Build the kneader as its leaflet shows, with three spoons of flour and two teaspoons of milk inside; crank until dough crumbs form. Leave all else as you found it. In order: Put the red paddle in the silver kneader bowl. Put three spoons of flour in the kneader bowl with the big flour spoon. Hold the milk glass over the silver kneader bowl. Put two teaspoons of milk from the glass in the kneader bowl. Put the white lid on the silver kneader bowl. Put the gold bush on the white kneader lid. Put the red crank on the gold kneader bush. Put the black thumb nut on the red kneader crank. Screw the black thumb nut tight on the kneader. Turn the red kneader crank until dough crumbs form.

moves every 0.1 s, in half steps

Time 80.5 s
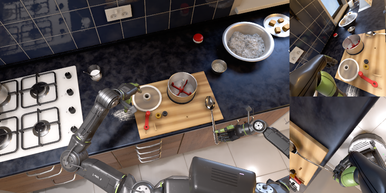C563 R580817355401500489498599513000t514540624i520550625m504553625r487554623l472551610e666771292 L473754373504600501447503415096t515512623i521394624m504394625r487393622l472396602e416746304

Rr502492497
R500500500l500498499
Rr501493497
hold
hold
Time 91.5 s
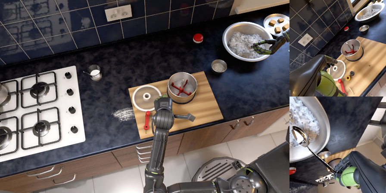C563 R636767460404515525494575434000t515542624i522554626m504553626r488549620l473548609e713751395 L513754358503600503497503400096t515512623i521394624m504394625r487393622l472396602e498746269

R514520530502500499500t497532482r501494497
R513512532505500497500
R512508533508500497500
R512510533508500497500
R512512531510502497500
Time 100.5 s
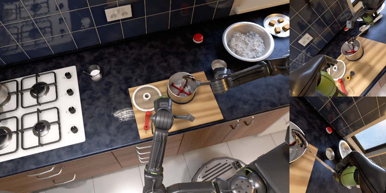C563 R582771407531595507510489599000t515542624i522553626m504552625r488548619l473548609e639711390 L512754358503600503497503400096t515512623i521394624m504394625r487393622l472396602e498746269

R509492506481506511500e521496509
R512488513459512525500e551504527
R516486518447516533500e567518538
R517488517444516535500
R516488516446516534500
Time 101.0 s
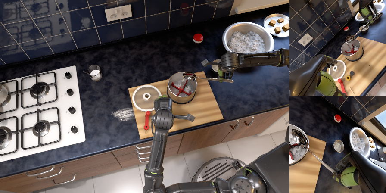C563 R584769409505594465519534592000t515542624i522553626m504552625r488548619l473548609e652714397 L512754358503600503497503400096t515512623i521394624m504394625r487393622l472396602e498746269

R514490512446514531500
R510492507464510521500
R504496502487504509500
R502496499
hold
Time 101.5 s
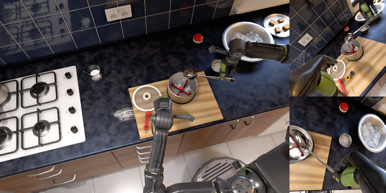C563 R585767410491584446519555582000t515542624i522553626m504552625r488548619l473548609e660720401 L512754357503600503497503400096t515512623i521394624m504394625r487393622l472396602e498746269

hold
R504498499
R514498500495510503500
R543498499482530513500
R566498499471548521500e598520516
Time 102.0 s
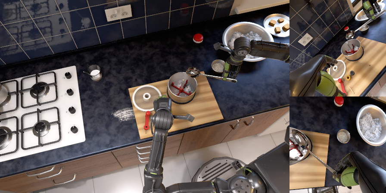C563 R589767409477578441527563573000t515542624i522553626m504552625r488548619l473548609e666721402 L512754357504600503497503400096t515512623i521394624m504394625r487393622l472396602e498746269

R572492500465554523500
R567486501465554523500
R558484503466556522500
R552482507466556522500
R550478511466554522500
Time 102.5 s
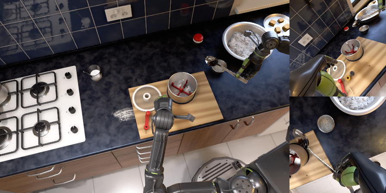C563 R604763411432549446538587530000t515542624i522553626m504552625r488548619l473548609e695729401 L512754358503600503497503400096t515512623i521394624m504394625r487393622l472396602e498746269

R552476517467554519500
R551474527466554514500
R551474537464556511500t501533483m500499500e562512473
R553474546464556508500e549504475
R554474555465554506500
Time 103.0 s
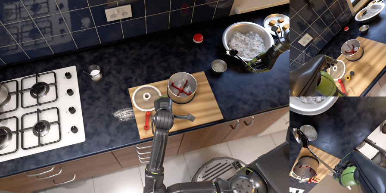C563 R617755422406526478530593480000t515541624i522553626m504552626r488548619l473548609e714733394 L513754358503600503497503400096t515512623i521394624m504394625r487393622l472396602e498746269

R557474565465554506500
R558472574466556507500
R560472580466556507500
R556482575469550505500
R546510561475540503500
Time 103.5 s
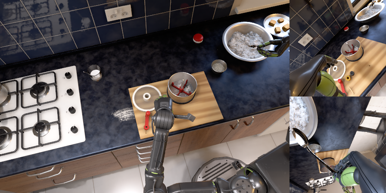C563 R633750444404519520504581442000t515541624i522553626m504552626r488548620l473548609e720736390 L513754358503600503497503400096t515512623i521394624m504394625r487393622l472396602e498747269

R531538544482526503500
R518556529491512501500
R508560519496504501500e498512504
R506556518496502501500e491508509
R505546521496500501500
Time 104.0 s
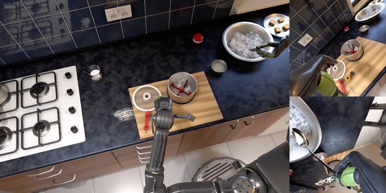C563 R637765452406520527498575434000t515541624i522553626m504552626r488548620l473548609e721739390 L513754358503600503497503400096t515512623i521394624m504394625r487393622l472396602e498746269

R504536527500500500500
R502522533504500499500
R503514535506500498500
R503514535509500499500
R503512535509500499500
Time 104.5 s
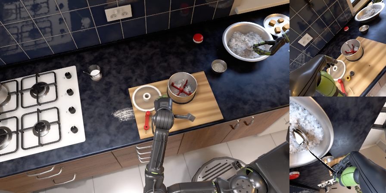C563 R638771462406520527498578438000t515541624i522553626m504552626r488548620l473548609e715741394 L513754358503600503497503400096t515512623i521394624m504394625r487393622l472396602e498746269

R504514534510500497500
R503516528514502500500
R504518522517502500500
R505520521518500497500
R505520521519500496500
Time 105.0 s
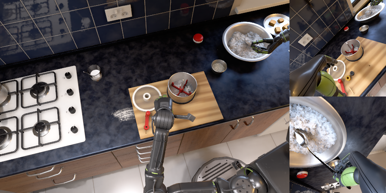C563 R639777470406517530500586449000t515541624i522553626m504552626r488548620l473548609e711743397 L513754358503600503497503400096t515512623i521394624m504394625r487393622l472396602e498746269

R504522522519500499500
R504522522519502499500
R502522516523502498500
R502524506528502497500
R500526497532502500500i497470482m500498498
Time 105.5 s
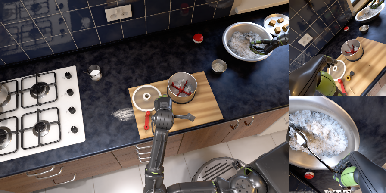C563 R640784474407512534501595469000t515541624i522553626m504552626r488548620l473548609e713746396 L513754358503600503497503400096t515512623i521394624m504394625r487393622l472396602e498746269

R499526491534500500500
R500516490533500498500
R500504490532502500500e529500482
R500496493532502500500e526498481
R499490491530502498500
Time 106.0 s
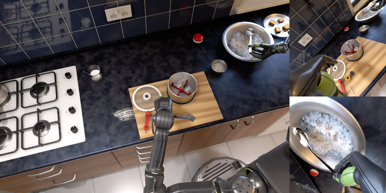C563 R639787473407502537502600500000t515541624i521553626m504552625r488547619l473548609e721748390 L513754358503600503497503400096t515512623i521394624m504394625r487393622l472396602e498746269

R499486488530500498500t502533482m500499500
R498484484533500498500
R499484481538500498500
R500484480539500496500
R501484484538500498500
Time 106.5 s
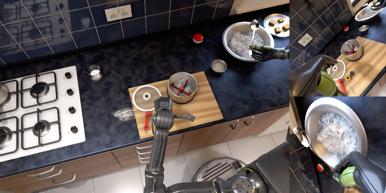C563 R639783469407493537505594532000t515542624i521553626m504552625r488547619l473548609e728748385 L513754358503600503497503400096t515512623i521394624m504394625r487393622l472396602e498746269

R500486490530500498500
R498492494518500497500
hold
hold
hold
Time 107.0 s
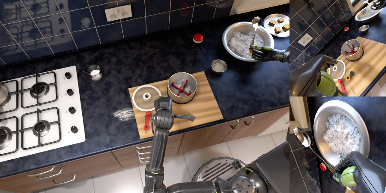C563 R639782468407490536507590542000t515542624i521553626m504552625r488547619l473548609e729748383 L513754358503600503497503400096t515512623i521394624m504394625r487393622l472396602e498746269

hold
hold
hold
R500468468473500504500
R497438438447498508500
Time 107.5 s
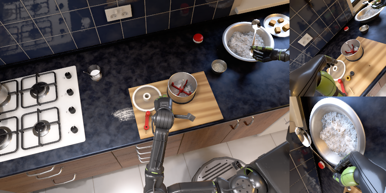C563 R638778464407493537504596529000t515542624i521554626m504552625r488547619l473548609e730747382 L513754358503600503497503400096t515512623i521394624m504394625r487393622l472396602e498746269

R499426434441498510500
R501432443438498510500
R503436456438498510500
R501440467438498510500
R503444476438498510500e480482517
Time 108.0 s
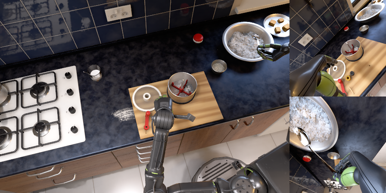C563 R639761451407505537494596472000t515542624i521554626m504552625r488547619l473548609e731743381 L513754358503600503497503400096t515512623i521394624m504394625r487393622l472396602e498746269

R507452483438498510500e476480522
R509468491447498508500
R508488501457498509500
R510516510472498505500
R510536517487500502500
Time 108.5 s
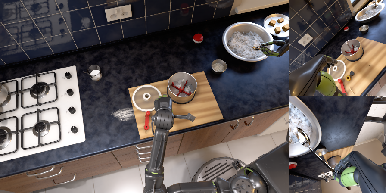C563 R641759452406512532488576437000t515542624i521553626m504552625r488547619l473548609e726740386 L513754358503600503497503400096t515512623i521394624m504394625r487393622l472396602e498746269

R510544520496500501500
R511542522
R510532525503500500500
R511522529506500498500
R510518532508502497500
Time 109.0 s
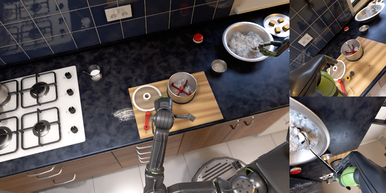C563 R644769459406512532488577438000t515542624i521553626m504552625r488547619l473548609e722743389 L513754358503600503497503400096t515512623i521394624m504394625r487393622l472396602e498746269

R510518532509502496500
R511520529511500495500
R511520526514500495500
R509522523517500496500
R508524519520502493500t501533483
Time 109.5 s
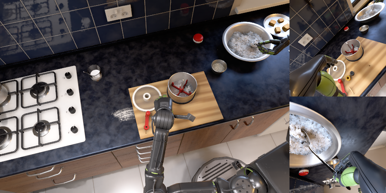C563 R647776467407512534492585447000t515542624i521553626m504552625r488547619l473548609e718744392 L513754358503600503497503400096t515512623i521394624m504394625r487393622l472396602e498746269

R507524517521502492500
R508524514523500491500
R507524510526500491500
R503524505527502490500
R500522497530502491500
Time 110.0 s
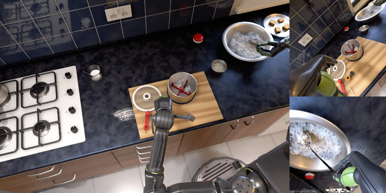C563 R648783471408512537499595468000t515541624i521554626m504552625r488546619l473548609e720746390 L513754358503600503497503400096t515512623i521394624m504394625r487393622l472396602e498746269

R499520491532502490500e528498480
R497508490532502490500e526494481
R496494491531502492500e523496481
R497490490529502492500m501492495r500499500e520498483
R496490488530502491500e520498483
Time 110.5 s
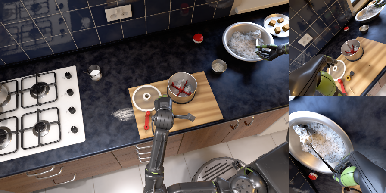C563 R647784469409509542508600496000t516541624i521554626m504550624r488545618l473548609e727745385 L513754358503600503497503400096t515512623i521394624m504394625r487393622l472396602e498746269

R494490482532500490500e520498480
R493488476533500488500e520498480
R493488476535500487500e520498480
R493488476535500487500t500533482m500495496r500498499e517500483
R493490480535500487500e514500485
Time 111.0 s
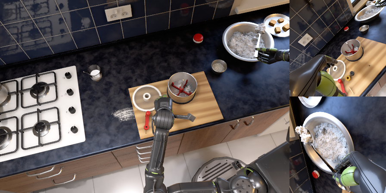C563 R645782463410506544520594527000t516541624i521554626m504550623r488545618l473548609e733745380 L513754358503600503497503400096t515512623i521394624m504394625r487393622l472396602e498746269

R495490486533500488500
R497492492523498494500
hold
hold
Rm500496498
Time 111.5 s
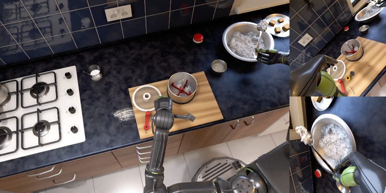C563 R645781462410504544523589539000t516541624i521554626m504550623r488545618l473548609e734745378 L513754358503600503497503400096t515512623i521394624m504394625r487393622l472396602e498746269

hold
hold
hold
hold
hold
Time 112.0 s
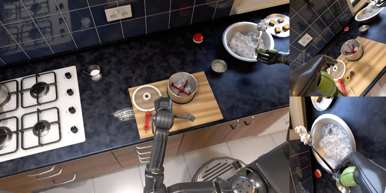C563 R645781462410504544523589539000t516541624i521554626m504550623r488545618l473548609e734745378 L513754358503600503497503400096t515512623i521394624m504394625r487393622l472396602e498746269

R505492489508490501500
R510486483515480504500
R513484481519478506500t499533482m501496498
R513484483519478506500
R507486485516476506500
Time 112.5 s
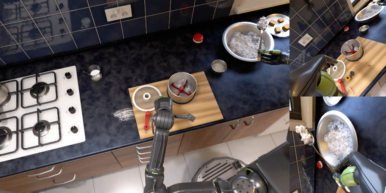C563 R647778458404495527511584553000t516541624i521554626m504550623r488545618l473548609e737746374 L513754358503600503497503400096t515512623i521394624m504394625r487393622l472396602e498746269

R500488483516476506500
R485492472511476505500
R470496462506474501500
R461498456502474499500
R459498456502474499500
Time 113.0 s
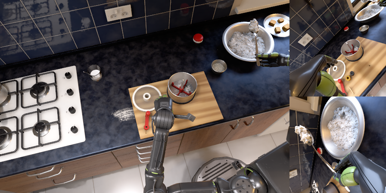C563 R640777449400492504496581558000t516541624i521554626m504551623r488545618l473548609e737746374 L513754358503600503497503400096t515512623i521394624m504394625r487393622l472396602e498746269

R461498459503474500500
R463498462501474502500
R462498464500474500500
R458500466502474499500
R457500467502474499500t498533482m500497499
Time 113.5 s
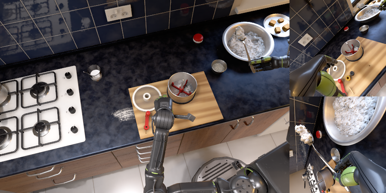C563 R629778438402493479482581556000t516541624i521554626m504551623r488545618l473548609e733748379 L513754358503600503497503400096t515512623i521394624m504394625r487393622l472396602e498746269

R455500468500476500500e475500527
R455498471500476500500e471500528
R456498473501474502500e466502532
R457500474501474502500
R457498477502476499500
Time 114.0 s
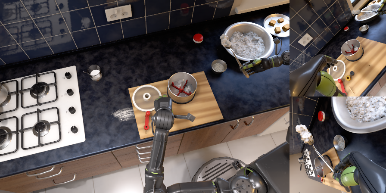C563 R616778431410492457469581549000t515541624i521554626m504551624r488545619l473548609e725748387 L513754358503600503497503400096t515512623i521394624m504394625r487393622l472396602e498746269

R454498477502476499500e458516530
R452498478500476500500e452522532
R450498479500476500500e451526528
R450496479501474502500e445524530
R449498480501474502500e439526529
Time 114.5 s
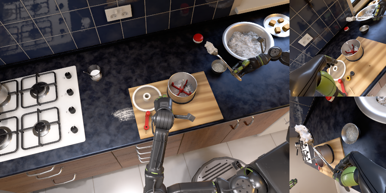C563 R603779425423492436459582540000t515541624i521554626m504551624r488545619l473548609e712753396 L513754358503600503497503400096t515512623i521394624m504394625r487393622l472396602e498746269

R447500481500476500500e434522528
R446498482500476500500e428514527
R447500484501476502500e426516524
R453500482502478499500e433518516
R462500478500482497500e445508512
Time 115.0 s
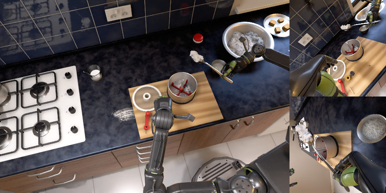C563 R589779420439493421452583530000t515541624i521554626m504551624r488545619l473548609e693758402 L512754358503600503497503400096t515512623i521394624m504394625r487393622l472396602e498746269

R473502473500484497500r501499500
R483504470501486494500
R490504468501488494500
R491504467501490494500
R492502471505490489500
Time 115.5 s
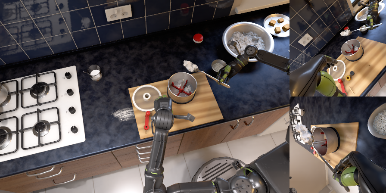C563 R585781411449496414454586524000t515541624i521554626m504551624r489545619l473548609e686758404 L512754358503600503497503400096t515512623i521394624m504394625r487393622l472396602e498746269

R495498479511490485500
R499490488520494480500
R502484496528498477500
R503482500531498475500
R501480502535498473500
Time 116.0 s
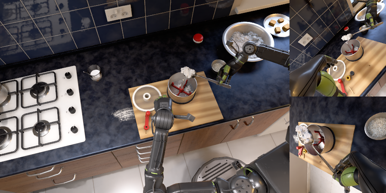C563 R585780410455526414472587541000t515541624i521554626m504551624r489545619l473548609e683748405 L512754358503600503497503400096t515512623i521394624m504394625r487393622l472396602e498746269

R500478500536498474500
R499478498537498473500e474434499
R499480498542496473500
R500478500545492473500
R498478501547490473500t497533482i497469483m500498499
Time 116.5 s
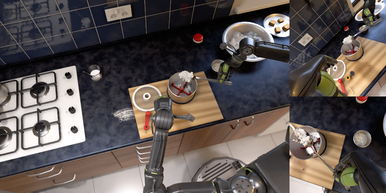C563 R585776411472567431492570571000t515541624i521554626m504551624r489545619l473548609e676731405 L512754357503600503497503400096t515512623i521394624m504394625r487393622l472396602e498746269

R497476500551488471500
R495476496551488471500
R494478495552488473500
R494478492552488473500e446442472
R496478491553488472500e444442466
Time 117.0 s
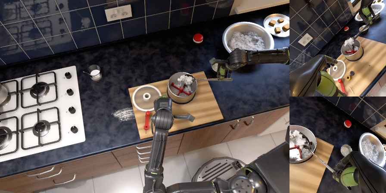C563 R584771412502595470497530595000t515541624i522554626m504551624r489547620l473548609e663715399 L512754358503600503497503400096t515512623i521394624m504394625r487393622l472396602e498746269

R495480489553486472500e440452464
R493482487550488474500t498533482i496471483e442462463
R497488492531492485500e464478477
R502496499506498498500e492496496
R510496507477506512500
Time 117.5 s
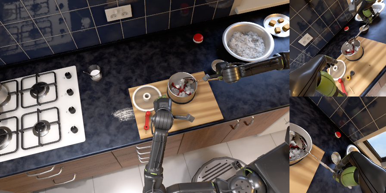C563 R583769411518598496493505600000t515541624i522553626m504552624r488548620l473548609e652706393 L512754357503600503497503400096t515512623i521394624m504394625r487393622l472396602e498746269

R515494514456512524500
R516492518449514529500
R516492516447514528500
R513492511447516528500
R511494509451514528500i496472484r501495497
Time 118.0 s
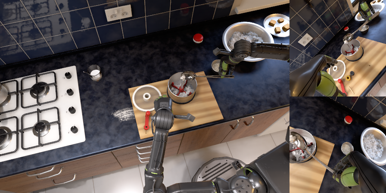C563 R585767413489586450499550586000t515541624i522553626m504552624r488548621l473548609e666717400 L512754358503600503497503400096t515512623i521394624m504394625r487393622l472396602e498746269

R507496507471508518500
R504496502490504507500
hold
R503498498
hold
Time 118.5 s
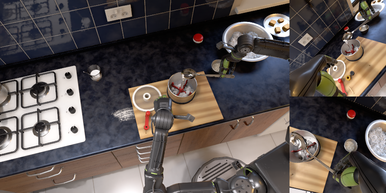C563 R585767414483580443499558582000t515541624i522553626m504552624r489548620l473548609e669720402 L512754357503600503497503400096t515512623i521394624m504394625r487393622l472396602e498746269

hold
R506500501
R506500501
Rt499533482m500498500r500496497
hold
